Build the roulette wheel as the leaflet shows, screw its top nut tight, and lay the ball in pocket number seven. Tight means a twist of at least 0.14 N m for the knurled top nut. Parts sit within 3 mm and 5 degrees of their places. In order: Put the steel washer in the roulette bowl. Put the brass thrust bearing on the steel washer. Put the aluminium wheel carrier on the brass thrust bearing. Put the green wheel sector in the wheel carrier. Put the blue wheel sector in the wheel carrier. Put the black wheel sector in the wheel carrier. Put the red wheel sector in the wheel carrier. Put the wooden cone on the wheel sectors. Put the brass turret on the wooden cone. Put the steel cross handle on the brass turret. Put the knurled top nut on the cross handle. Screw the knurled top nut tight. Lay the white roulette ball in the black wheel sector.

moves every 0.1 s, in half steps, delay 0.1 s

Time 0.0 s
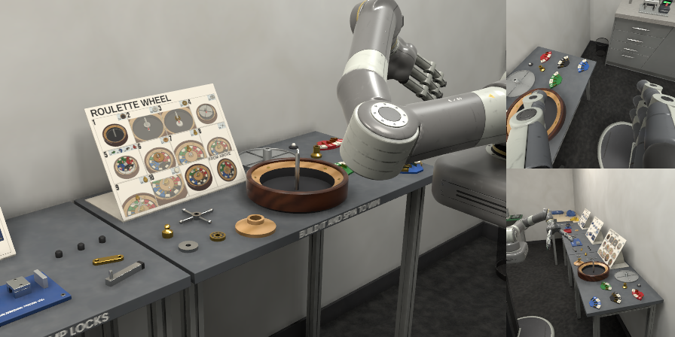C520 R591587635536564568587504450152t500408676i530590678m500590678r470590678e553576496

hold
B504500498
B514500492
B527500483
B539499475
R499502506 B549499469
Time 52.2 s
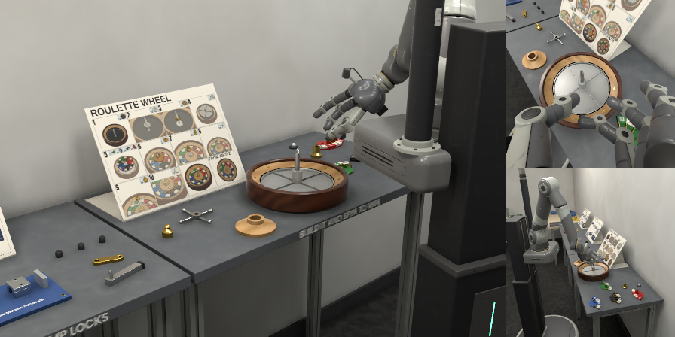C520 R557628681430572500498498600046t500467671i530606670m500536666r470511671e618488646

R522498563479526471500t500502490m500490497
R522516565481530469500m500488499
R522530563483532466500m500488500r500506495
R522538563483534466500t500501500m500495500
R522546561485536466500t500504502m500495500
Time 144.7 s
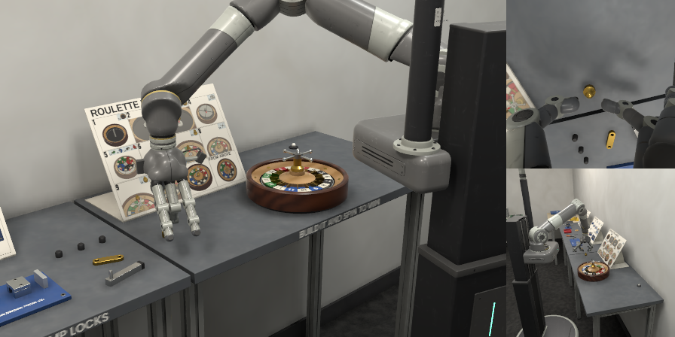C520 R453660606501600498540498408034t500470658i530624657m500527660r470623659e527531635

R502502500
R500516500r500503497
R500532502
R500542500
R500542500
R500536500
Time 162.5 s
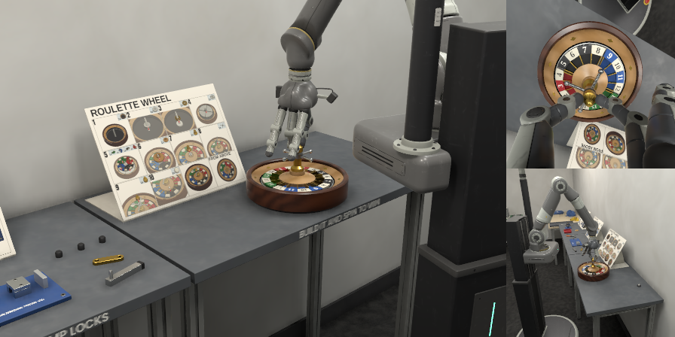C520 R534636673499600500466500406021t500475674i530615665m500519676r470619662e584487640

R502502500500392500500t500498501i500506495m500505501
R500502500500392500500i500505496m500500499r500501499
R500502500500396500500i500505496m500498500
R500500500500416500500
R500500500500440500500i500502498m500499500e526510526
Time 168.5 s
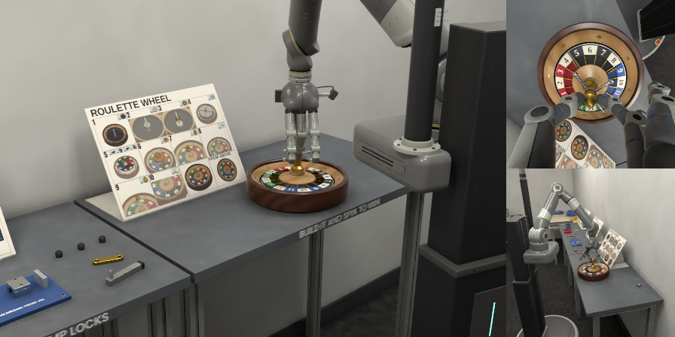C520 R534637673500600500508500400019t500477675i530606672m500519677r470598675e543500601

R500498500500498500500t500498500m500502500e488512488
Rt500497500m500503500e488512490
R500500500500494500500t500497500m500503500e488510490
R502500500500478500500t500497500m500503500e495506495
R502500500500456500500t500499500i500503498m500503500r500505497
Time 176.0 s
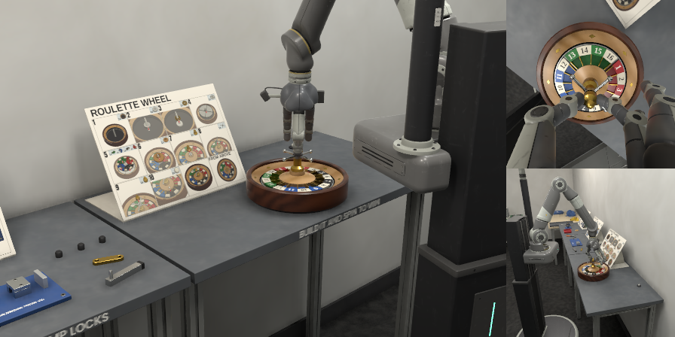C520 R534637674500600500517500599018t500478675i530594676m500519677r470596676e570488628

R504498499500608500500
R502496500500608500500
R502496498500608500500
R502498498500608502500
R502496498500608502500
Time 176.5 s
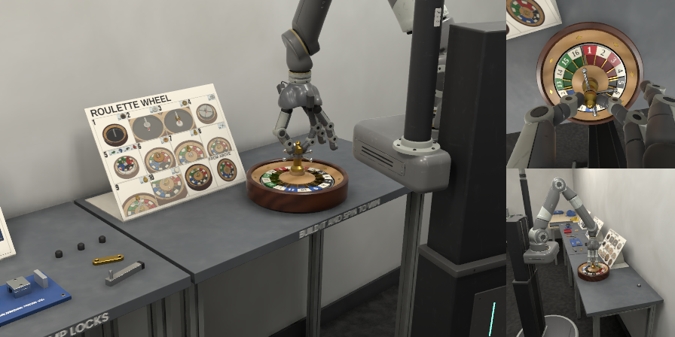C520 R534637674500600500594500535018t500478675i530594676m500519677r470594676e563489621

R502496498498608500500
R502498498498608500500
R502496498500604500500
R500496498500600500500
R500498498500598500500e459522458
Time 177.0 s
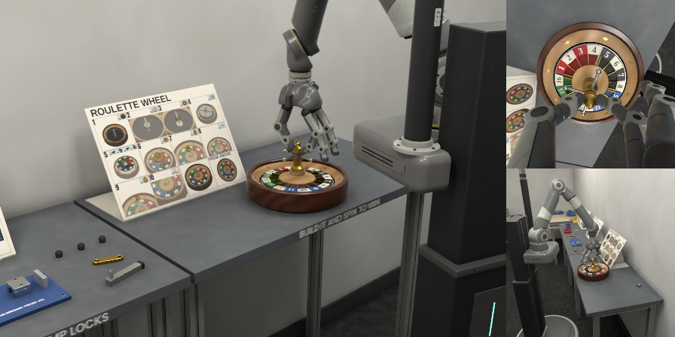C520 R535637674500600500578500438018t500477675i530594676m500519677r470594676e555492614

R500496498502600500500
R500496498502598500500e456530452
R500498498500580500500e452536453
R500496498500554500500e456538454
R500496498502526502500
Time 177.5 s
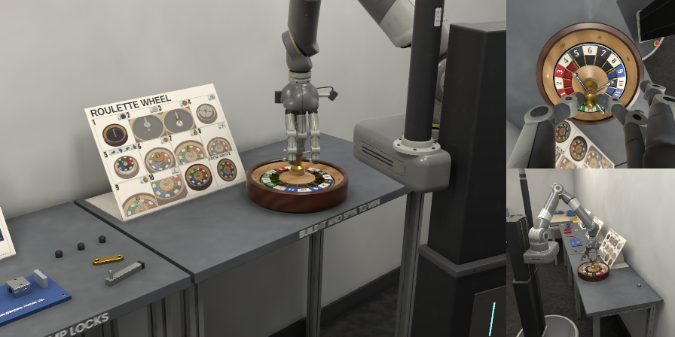C520 R534637673500600499504499400018t500477675i530594676m500519677r470594676e543501602

hold
R500496500
R500496500500498500500
hold
Rt500514495m500480492
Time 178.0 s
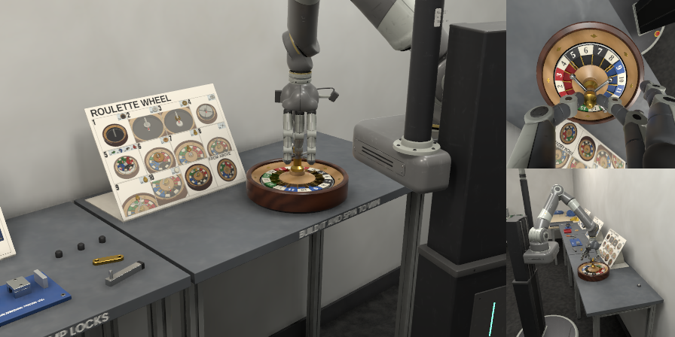C520 R534637673500600500497500400018t500477675i530594676m500518677r470594676e540503599

Rt500503499m500495498e492506489
Rt500499500m500501500
R500498498500498500500t500498500m500502500e490512487
Rt500497500m500503500e488514486
R500498500500498500500t500497500m500503500
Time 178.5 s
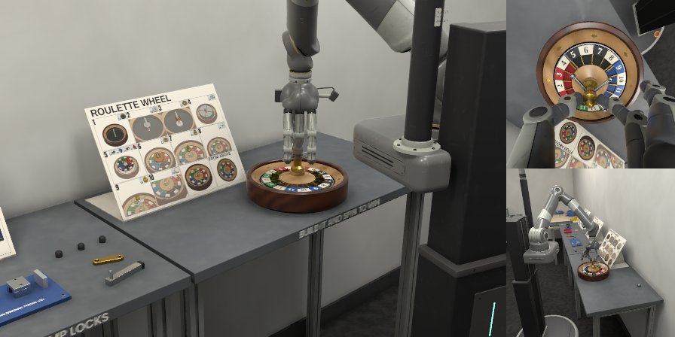C520 R534637673500600500498500400023t500474676i530594676m500521678r470594676e538505597

R500500500500492500500t500497499i500504498m500503500r500504498e488512490
R502500500500474500500e493510491
R502500500500450500500t500499500i500515492m500502500r500515492
R502500500500422500500i500520488m500502500r500519490
R502500502500404500500i500519488r500516491
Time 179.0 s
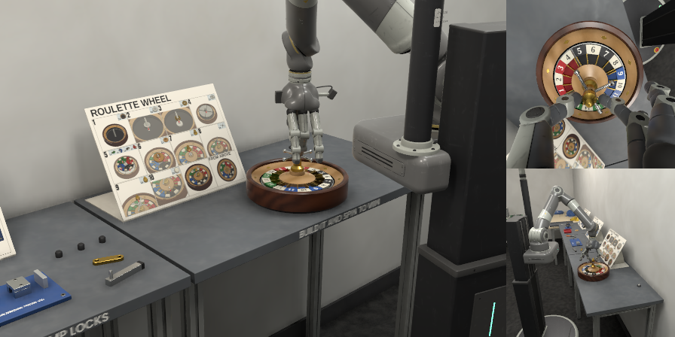C520 R534637673500600500527500404030t500471675i530604672m500525678r470604671e537506596

R502500502502396500500i500514490r500515490
R500500500502394500500i500509493m500501500r500510492e552456547
R500498500500394500500i500506495r500507494
R501498504500396500500r500504497
R500498502500396500500
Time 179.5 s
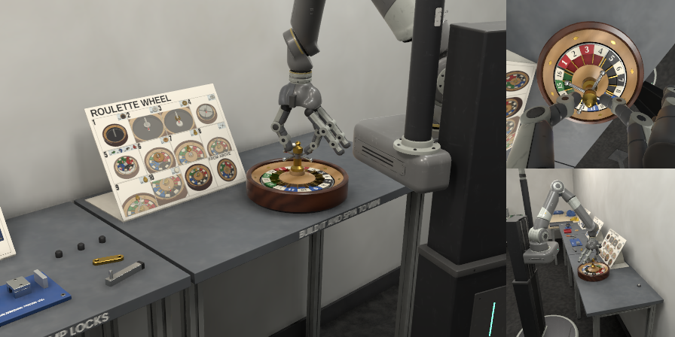C520 R535637674500600500596500471032t500471676i530623658m500526678r470623658e550495608

R500498500500396500500
R500500500500396500500
R500500500500396500500
R500500500500394500500
R500498500500394500500
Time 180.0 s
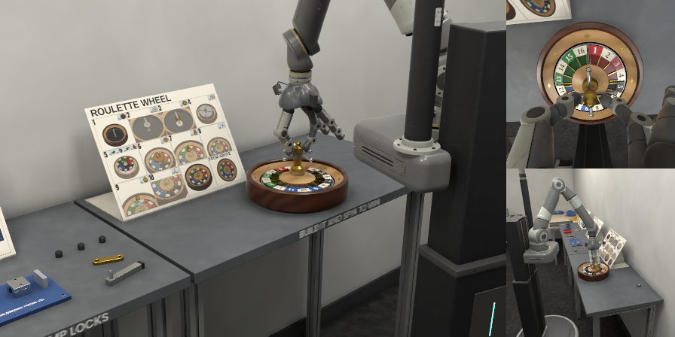C520 R534637674500600500575500566032t500471676i530624657m500526678r470625657e559490617

R500500500500396498500
R500500502500396500500
R500500500500396500500
R500498500500396500500
R500498500500396500500
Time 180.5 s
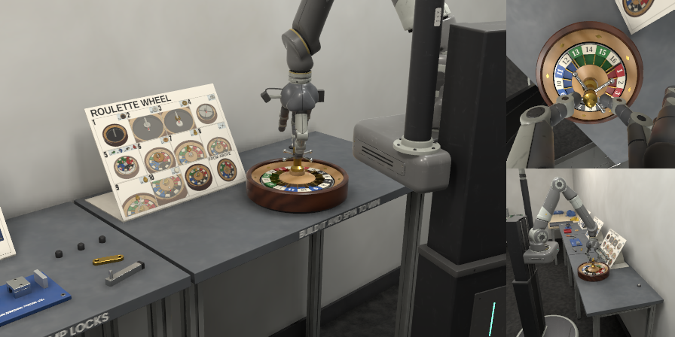C520 R534637674500600501482499598032t500471676i530624657m500526678r470625657e566488624

R500500500500396498500
R500500500500396498500
R500500500498396500500
R500500500498396500500
R500500500500394500500
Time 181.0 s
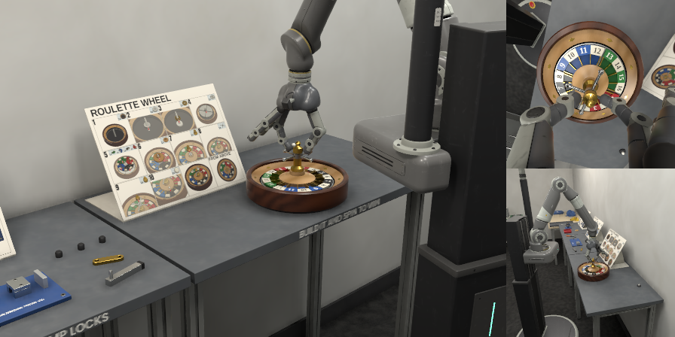C520 R534637674500600500407500537032t500471676i530624657m500526678r470625657e573487630

R500500498500394500500e514500512
R500500498500396500500
R500500498500396500500
R502500500500402500500
R502500500500422500500
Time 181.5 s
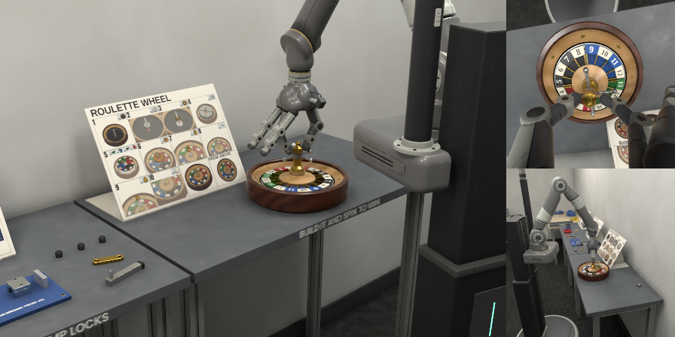C520 R534637673500600500420500441032t500471676i530624657m500526678r470625657e578487635

R500500500500448500500
R500500500500474500500
hold
hold
Rt500502500m500499500
R500500500500502500500t500505500m500496500
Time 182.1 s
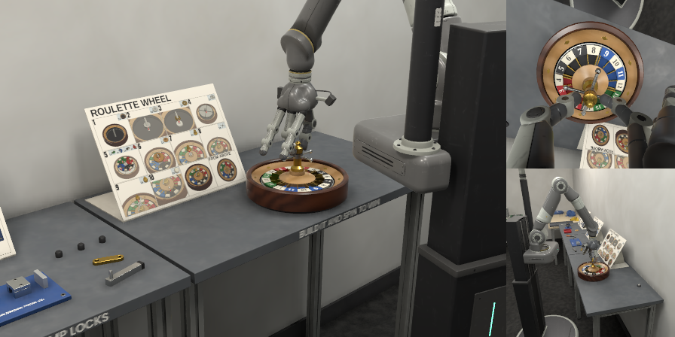C520 R534637673500600500444500417032t500471676i530624657m500526678r470625657e580488638

hold
R500500500500502500500t500505500m500496500
Rt500500501m500496500
R500500500500502500500t500499500m500496500
Rt500501499m500501500
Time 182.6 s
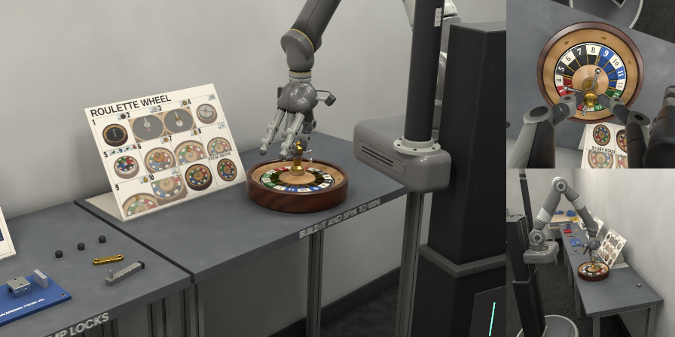C520 R534637673500600500443500418024t500475676i530624657m500522678r470625657e580488638

R500500500500506500500t500510497i500497502m500489496r500498502
R500500500500522500500t500518493i500494505m500477490r500494505
R500500500500542500500t500523491i500492506m500469485r500493506
R500498500500570500500i500492506r500492506
R500498500500596500500i500492506m500470486r500492506
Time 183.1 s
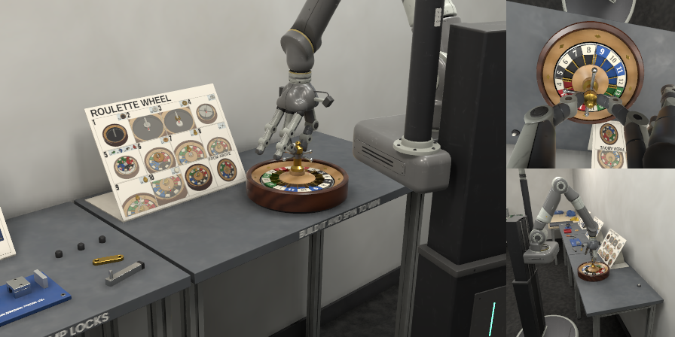C520 R534637673500600500429500429018t500477675i530619662m500519677r470620661e579488637

R500498500500604500500i500492505r500492506
R500498500500606500500i500492505r500492505
R500498500500606500500i500492505r500492505
R500498500500606500500i500492505r500492505
R500498502500606500500i500492505r500492505
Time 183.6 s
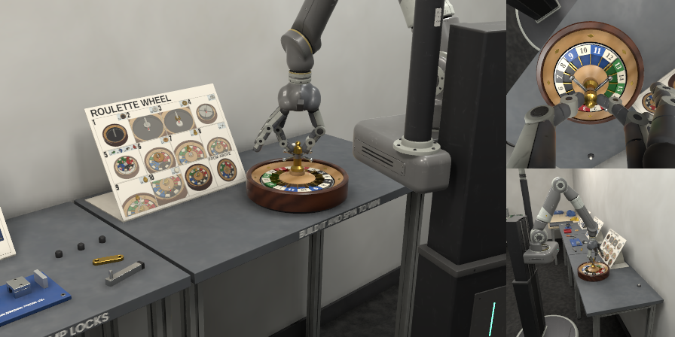C520 R534637673500600500402500519018t500478675i530607670m500519677r470607670e574487632

R500498502500606500500i500491504e474502474
R500498502500606500500
R500498500500606500500
R502498502500606500500
R502498500500606500500
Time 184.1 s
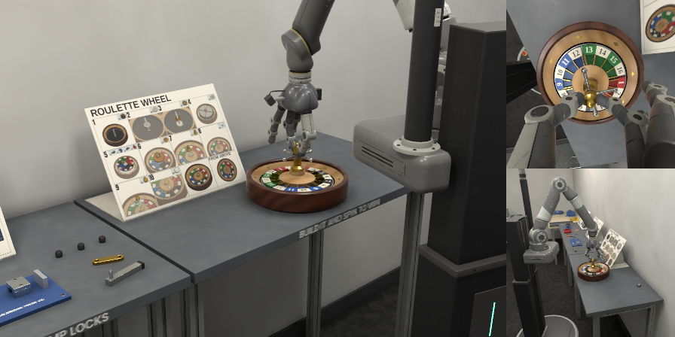C520 R534637674500600500466500594018t500478675i530595676m500519677r470600675e568488626

R502498500500606500500
R502498500500606500500
R502498500500606500500
R502498500500606500500
R502498500500606500500
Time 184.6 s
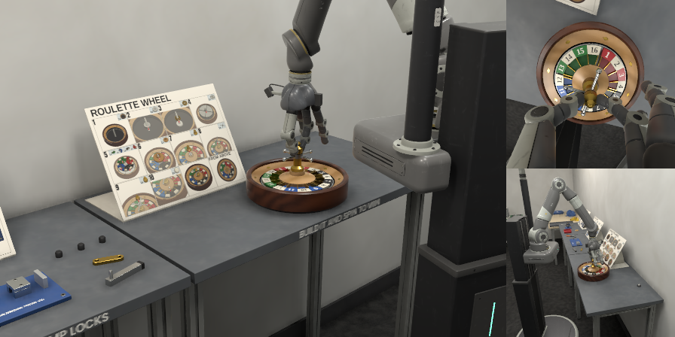C520 R534637674500600500563500578018t500478675i530595676m500519677r470600675e561490619

R502498500500606500500
R502498498500606500500
R502498498500606500500e464518463
R502498498500604500500
R502498498500602500500
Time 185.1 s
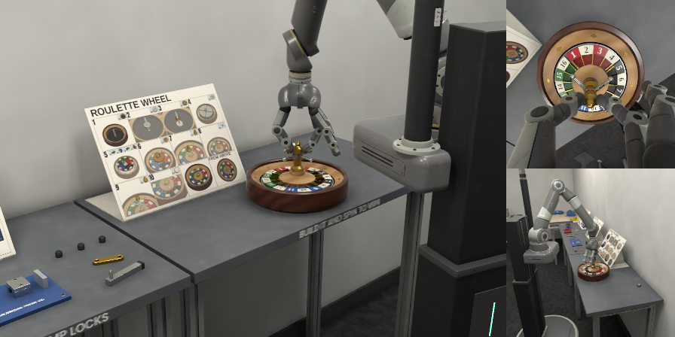C520 R534637674500600500599500487018t500478675i530595676m500519677r470600675e552494611

R502498498500584500500
R502498500500560500500
R500496498500532502500
hold
R500498498500502500500
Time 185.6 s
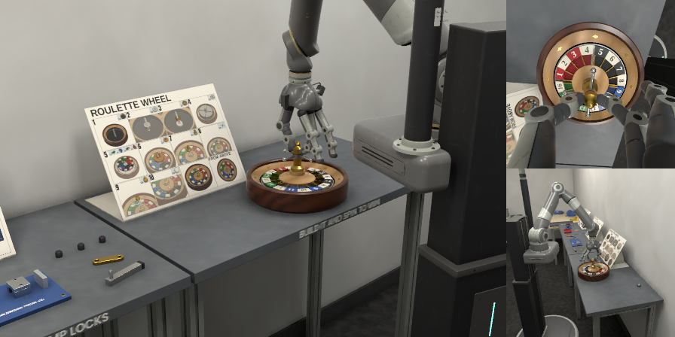C520 R535637674500600500570500428019t500477676i530595676m500519677r470600675e545498604

hold
R500498498500506500500
R500498498500524500500
R500498498500542500500
R499498496500552500500
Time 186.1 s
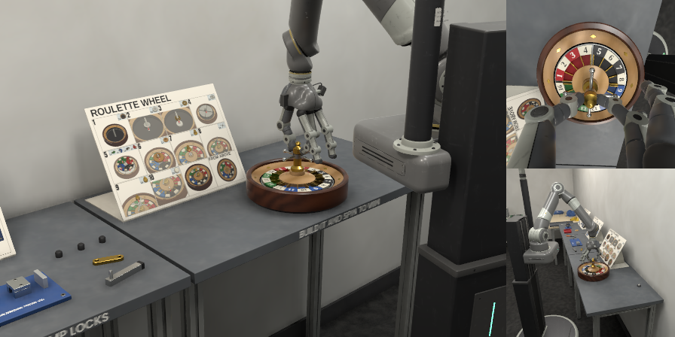C520 R535637674500600500565500424019t500477676i530595676m500519677r470600675e544499603

R495498495500550502500
R493498495500530502500
R491498495
hold
hold
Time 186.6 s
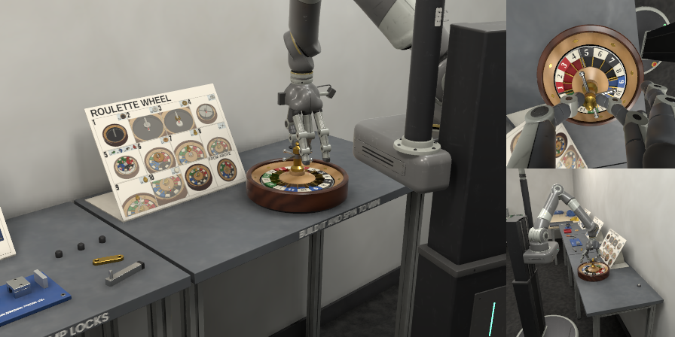C520 R536637674500600500537500407017t500478675i530595676m500518677r470600675e541502600

Rt500515494i500501500m500480491r500501499
Rt500497504i500509496m500497502r500508495
Rt500464509i500519490m500533508r500517489
Rt500442504i500517490m500554506r500520486
Rt500442498i500518488m500556500r500515489
Rt500458492i500514489m500538494r500510491
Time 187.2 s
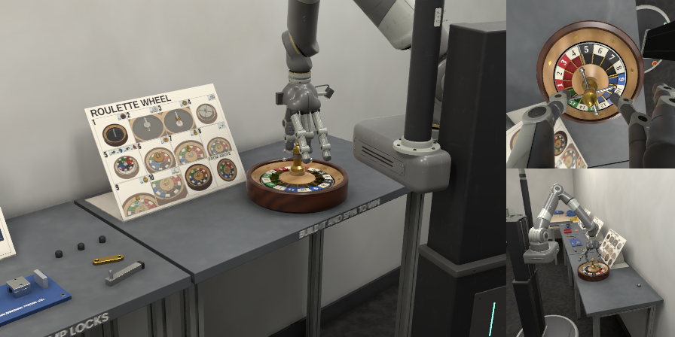C520 R534637673500600500537500407096t500439684i530613666m500558686r470617663e541502599

Rm500524493
Ri500504496r500503497
Rt500495498
R502492500t500505498m500493499
R502478502t500510499m500488500
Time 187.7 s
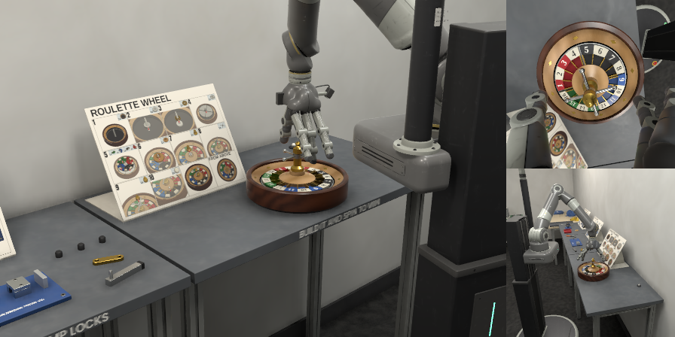C520 R534637673500600500537500407152t500409677i530624657m500589678r470625656e541502599

R502458510500502500500t500510499m500489500
R499440522t500509499m500489500
R501442546498502500500t500508500m500489500
R502456581498506500500t500507500m500489500
R504478605498508498500t500507500m500489500
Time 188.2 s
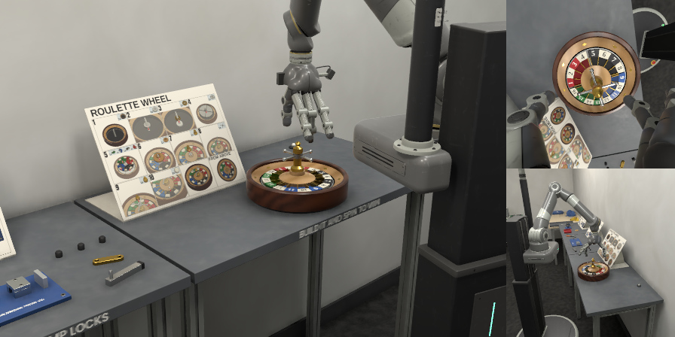C520 R535624681499600500535500407122t500424676i530625657m500570678r470625656e545498599

R503498613498506498500t500507500m500489500
R505514611500506500500t500507500m500489500
R505524609502506502500t500508500m500489500
R504534607502506502500t500509499m500488499
R504540605500508502500t500509499m500488494
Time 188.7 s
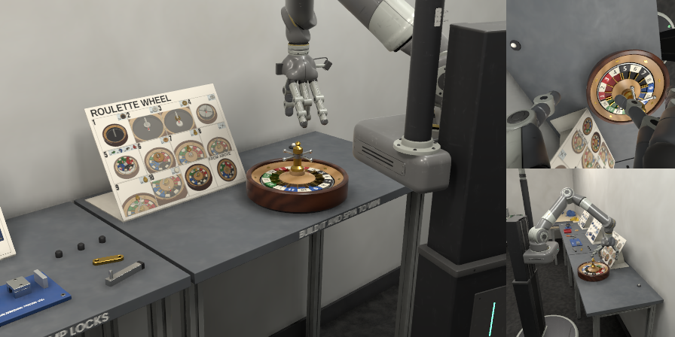C520 R536626711501600498529498404095t500434676i530625657m500553678r470625656e537509622

R504546603500508502500t500509499m500488488
R504548603502506502500t500509500m500487484
R503548601502506502500t500510500m500489488
R501548601502506502500t500510498m500490494
R503548601502506502500t500512491m500491498
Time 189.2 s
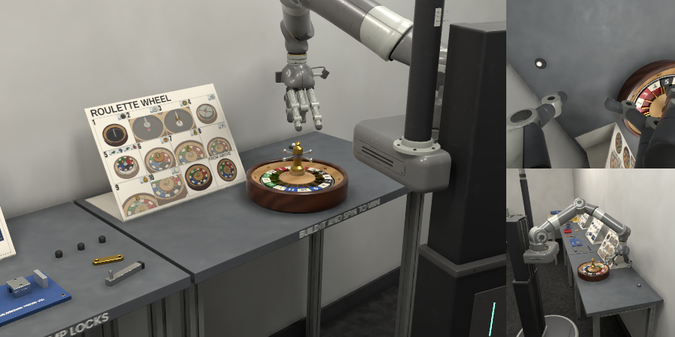C520 R537639739501600497523497403062t500447676i530625657m500532661r470625656e535528648

R503548601502506502500t500512486m500494499
R503548599502506502500t500512485m500495500
R500548593502506502500t500511490m500495500
R501550583504506501500t500508495
R500550567504504501500t500506499
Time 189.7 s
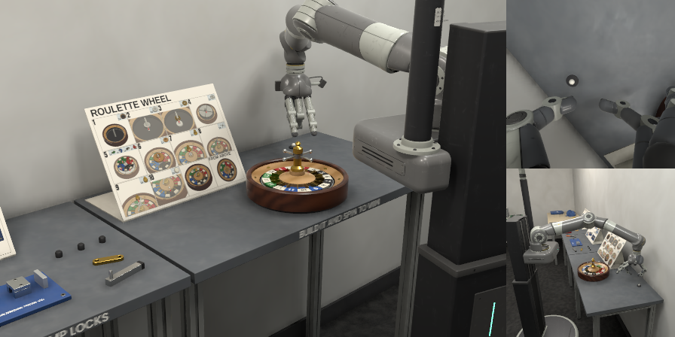C520 R538652766501600496517496402033t500467658i530625657m500523660r470625656e545552672

R499546547t500505500
R498536525503502504500t500506501
R497522509t500503500i500499501m500498499r500499501
Rt500505498i500496504m500493497r500497503
Rt500501500i500501500m500499500r500501500
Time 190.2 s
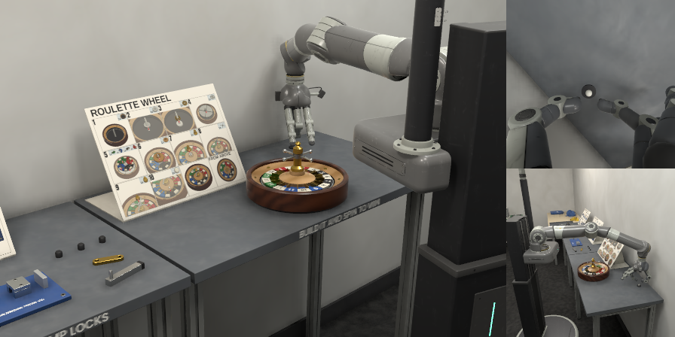C520 R538662774500600497515497401023t500473658i530624657m500520660r470624657e554568682

R500500500t500503499i500498502m500496499r500498502
Rt500502501i500501499m500504502r500501499
Ri500502498
hold
R500504502
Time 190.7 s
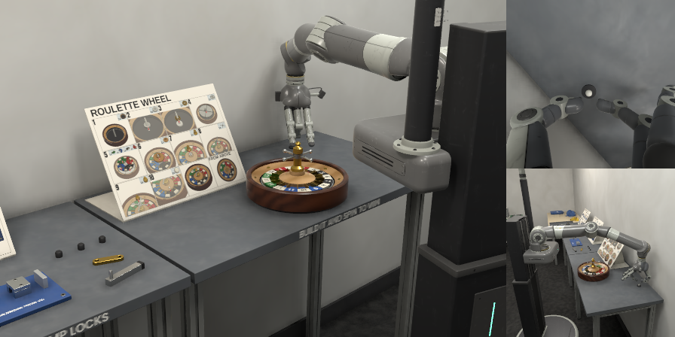C520 R538662774500600497515497401020t500477658i530622659m500520660r470624657e554567682

R500516502
R500528500
R498534500
R498530500
R500524500
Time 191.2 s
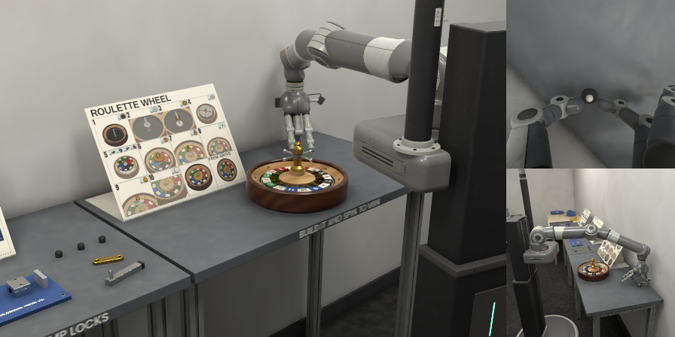C520 R538668774500600497515497401021t500477658i530623659m500521660r470625657e555571683

R500516500
R500506500
hold
hold
Rt500505500i500502498m500495500
hold
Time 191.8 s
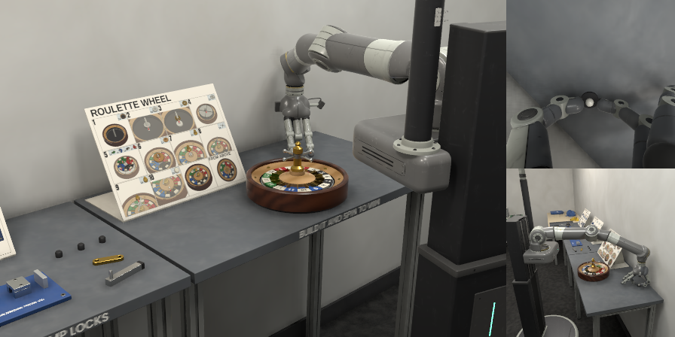C520 R538671774500600497515497401021t500477658i530623659m500521660r470625657e556574683

Rt500505500m500495500
Rt500504500m500495500
Rt500503500m500495500
Rt500499500m500499500
Rt500503497i500501499m500493495r500497502
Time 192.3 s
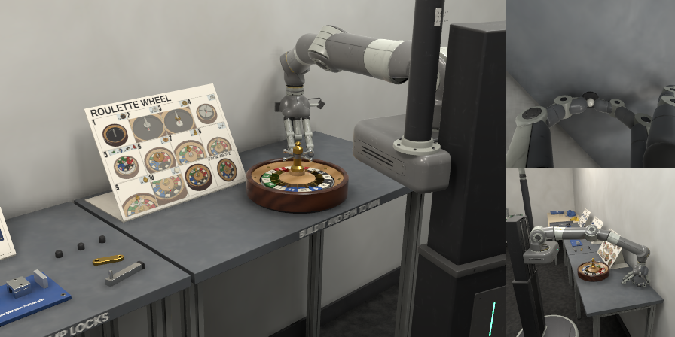C520 R538671774500600497515498401009t500482658i530622659m500515661r470625657e556574683

Rt500508494i500497502m500485490r500493506
Rt500512492i500494505m500480487r500492506
Ri500492506m500482489r500492506
Rt500512493i500494504m500481489r500492506
Rt500512494i500496503r500492505
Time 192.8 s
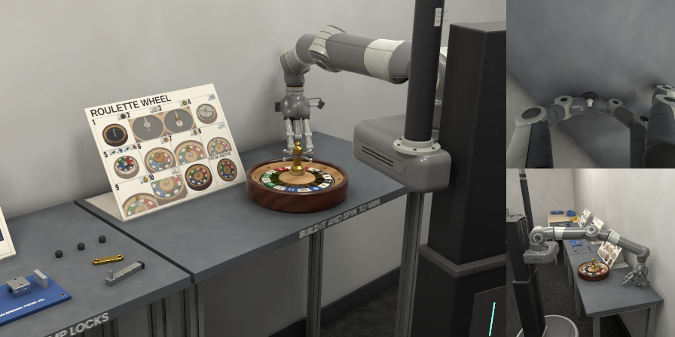C520 R538671774500600497515498401006t500483656i530613666m500512659r470616663e556574683

Ri500498501r500492505
Rr500492505
R500498502r500493504
R500490500i500495503r500492504
R500480500i500493504r500492504
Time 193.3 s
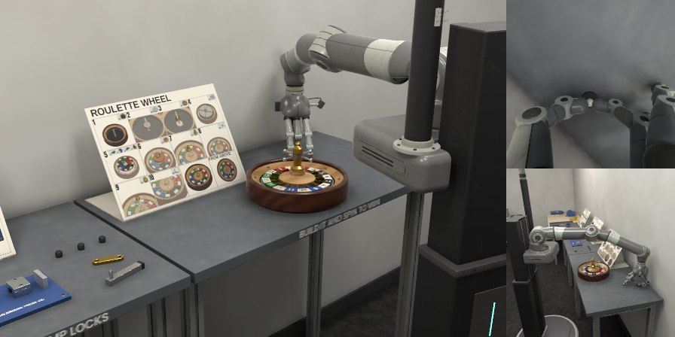C520 R538671774500600497515497401005t500484657i530609669m500512659r470606670e556574683

R498470500
R500468500i500495503r500496503
R500474500i500496502r500496503
R500484500
hold
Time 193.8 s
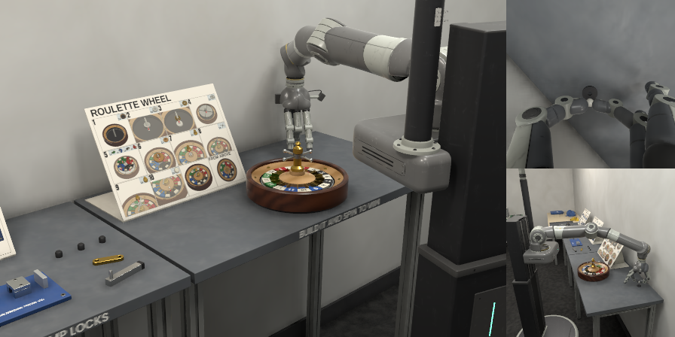C520 R537664774500600498515498401005t500484657i530601674m500512659r470597675e554569682

Ri500498501r500498501
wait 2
Ri500512493r500513493
hold
Ri500513492r500513493
Ri500512491r500512492
